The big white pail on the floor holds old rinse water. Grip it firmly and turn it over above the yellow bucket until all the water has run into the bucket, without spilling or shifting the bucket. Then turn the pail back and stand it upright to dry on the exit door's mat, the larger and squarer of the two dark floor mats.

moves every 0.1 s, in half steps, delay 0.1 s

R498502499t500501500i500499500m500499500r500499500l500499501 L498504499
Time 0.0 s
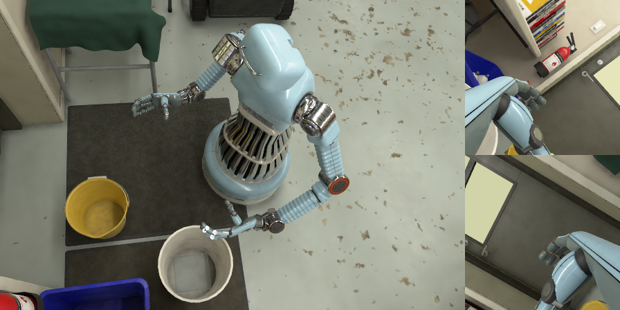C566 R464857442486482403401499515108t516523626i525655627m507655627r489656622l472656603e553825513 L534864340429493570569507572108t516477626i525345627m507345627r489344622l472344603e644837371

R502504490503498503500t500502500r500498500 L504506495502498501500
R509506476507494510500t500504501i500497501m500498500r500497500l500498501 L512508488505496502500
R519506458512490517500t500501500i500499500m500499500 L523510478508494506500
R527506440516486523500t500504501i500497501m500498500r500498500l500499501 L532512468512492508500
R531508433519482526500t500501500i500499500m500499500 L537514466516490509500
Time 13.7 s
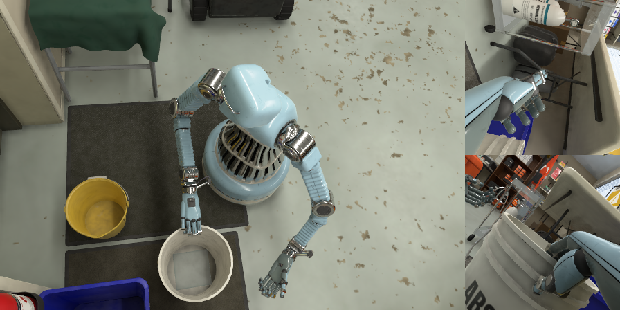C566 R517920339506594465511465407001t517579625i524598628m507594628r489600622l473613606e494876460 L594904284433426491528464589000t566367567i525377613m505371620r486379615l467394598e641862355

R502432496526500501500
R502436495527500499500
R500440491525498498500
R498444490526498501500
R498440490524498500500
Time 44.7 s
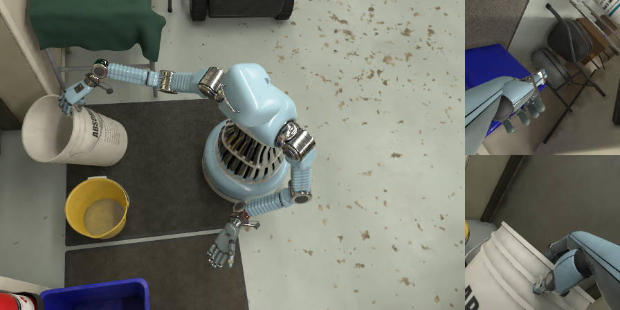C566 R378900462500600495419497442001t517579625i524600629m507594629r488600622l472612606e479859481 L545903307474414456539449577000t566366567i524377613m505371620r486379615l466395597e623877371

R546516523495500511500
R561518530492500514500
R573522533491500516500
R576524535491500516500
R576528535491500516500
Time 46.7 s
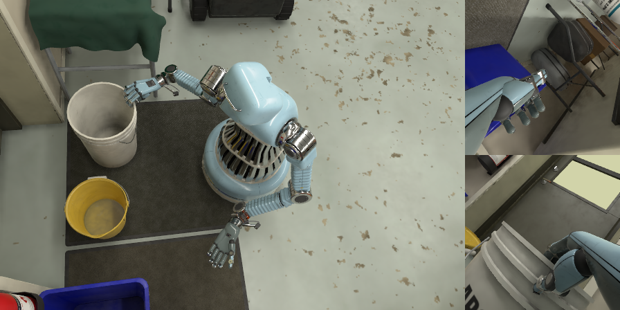C566 R435922490452583471434444449001t517580625i524600629m507594629r489599622l473612606e526875480 L546903307474414456539449577000t566366567i524377613m505371620r486379615l466395597e622877371

Rt500509496i499490496m499494497l500499500
Rt500503499i500496499m500498499r500499500l500499500
Rt500499500i500501500m500501500r500501500l500501500
R503512497499500497500t499495501i500503500m500503500r500503500l500503500
Rt499495502i499504500m500504500r500505500l500505500
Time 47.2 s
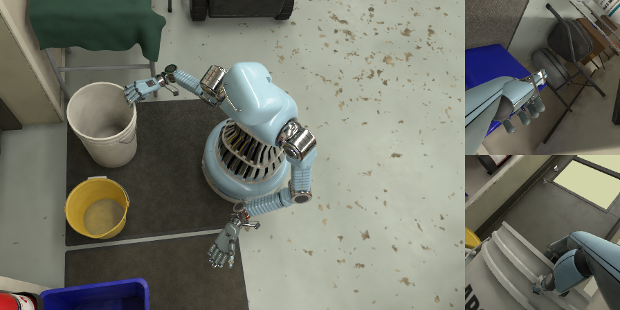C566 R435922490452583471434444449003t517579625i524602629m507596630r489601623l473613606e526875480 L546903307474414456539449576000t566366567i524377613m505371620r486379615l466395597e622877371

Rt498478502i500513499m500520498r500513500l500510500
Rt500472501i500521499m500528497r500521501l498528499
Rt500475501i500531496m499534496r500526500l498534496
R503502499500500500500i500519498m499518498l500517498
Ri500506499m500506500l501497500 L501498503
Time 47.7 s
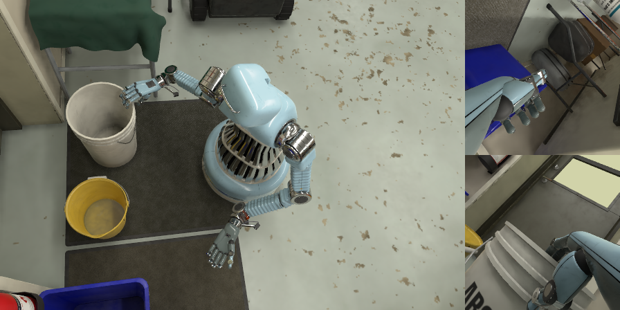C566 R435923490453583471433445450065t516549628i524631627m506631627r489627624l471648605e526875480 L545903307474414456539448576000t566366567i524377613m505371620r486379615l466395597e623877371

Rr500502499l501488502
R498504499l500494500
Rl500496500
R499502497l500497500
R501500498i501499500
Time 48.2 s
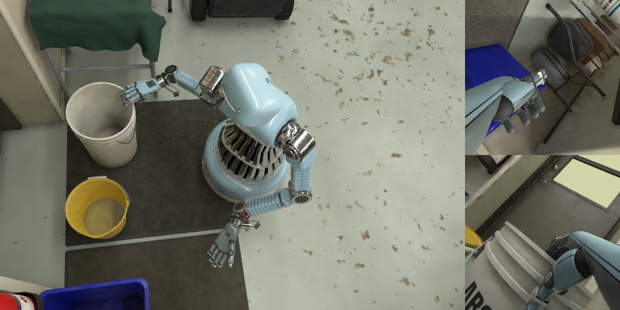C566 R435924490453583471433445450069t516546628i524632627m507632627r489632622l473637606e527875480 L545903307474414456539449577000t566366567i524377613m505371620r486379615l466395597e623877371

R498484499501500498500
R497464501502500496500t500498500i500501500m500502500r500502500l500502500
R497442501504500495500
R498424499505500494500t500495499i500505500m500505500r500505500l500505500
R500416500505500494500t500490499i500510500m500509500r500510500l500506501
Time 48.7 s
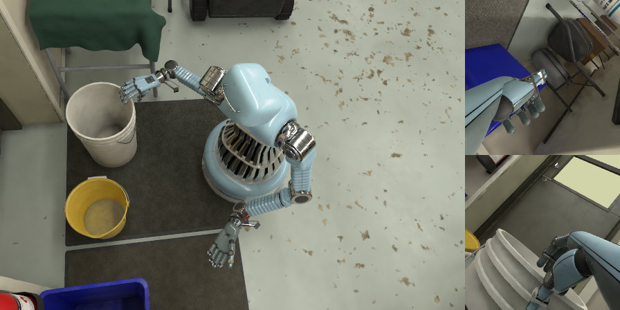C566 R435913490456586473432449448072t516545628i525633627m507633627r489634622l473637606e532875480 L545903307474414456539449577000t566366567i524377613m505371620r486379615l466395597e623877371

R504414500503500493500
R512416497502500495500
R519418493504500495500l500503500
R521420492504500495500e532482517
R521424492502500496500
